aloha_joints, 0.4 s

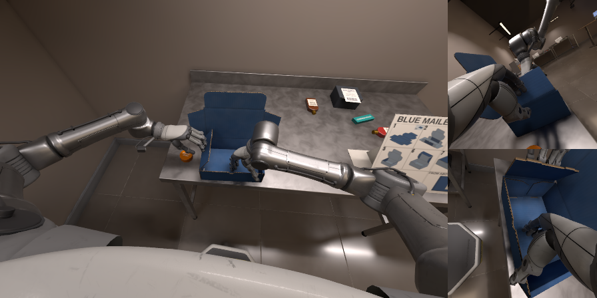R joints 45 31 -68 115 49 -80 32, 465 -13 40, -29 -25 -93, 53 77 -37, 104, tips 9 -9 133, 25 113 135, 7 109 135, -11 113 131. L joints 26 62 -41 104 135 -47 -76, 506 185 104, -1 -58 -81, -14 81 -57, 37, tips 14 -24 134, 25 -77 135, 6 -78 135, -11 -79 131. Torso joints 790. Base. Camera 123 13 679, 57 10 -81, 17 -99 0
[0.457, 1.077, -0.716, 1.819, 2.356, -0.818, -1.333, 0.36, 0.014, -0.024, 0.134, 0.025, -0.077, 0.135, 0.006, -0.078, 0.135, -0.011, -0.079, 0.131, 0.777, 0.543, -1.194, 2.006, 0.851, -1.388, 0.559, 1.00, 0.009, -0.009, 0.133, 0.025, 0.113, 0.135, 0.007, 0.109, 0.135, -0.011, 0.113, 0.131, 0.790, 0.000, 0.000, 0.000]

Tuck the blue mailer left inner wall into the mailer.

[0.680, 1.100, -1.006, 1.939, 2.024, -0.657, -0.971, 0.38, 0.015, -0.024, 0.134, 0.025, -0.079, 0.135, 0.007, -0.079, 0.136, -0.011, -0.079, 0.131, 0.784, 0.531, -1.201, 1.966, 0.891, -1.394, 0.540, 1.00, 0.009, -0.007, 0.133, 0.025, 0.113, 0.135, 0.006, 0.137, 0.129, -0.012, 0.113, 0.132, 0.789, 0.000, 0.000, 0.000]
